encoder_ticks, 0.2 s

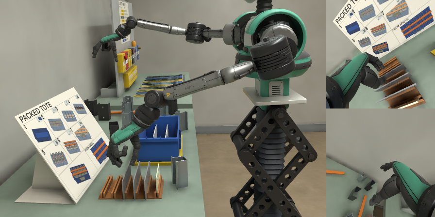R joints 90 39 -72 52 64 -56 19, 726 -349 331, 20 -2 -98, 97 -9 21, 96, tips 15 -12 123, 23 106 124, 6 106 125, -10 40 66, -21 39 59. L joints 72 78 -91 92 70 -36 25, 511 438 94, 0 0 -100, -100 0 0, 23, tips 15 -28 124, 24 -66 125, 6 -66 125, -10 -40 66, -22 -39 59. Torso joints 357. Base. Camera 329 1396 507, 6 -97 -25, -100 -5 -4
3077,2497,1226,2641,2771,1411,2267,96,15,-12,123,23,106,124,6,106,125,-10,40,66,-21,39,59,2871,2940,1016,3098,2840,1641,2327,23,15,-28,124,24,-66,125,6,-66,125,-10,-40,66,-22,-39,59,357,0,0,2048

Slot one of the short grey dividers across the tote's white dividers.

3077,2496,1226,2639,2771,1412,2267,96,15,-12,123,23,106,124,5,106,125,-10,41,66,-21,38,60,2854,2925,1010,3080,2828,1663,2337,15,15,-32,124,24,-62,125,6,-61,125,-10,-40,66,-21,-39,59,357,0,0,2048
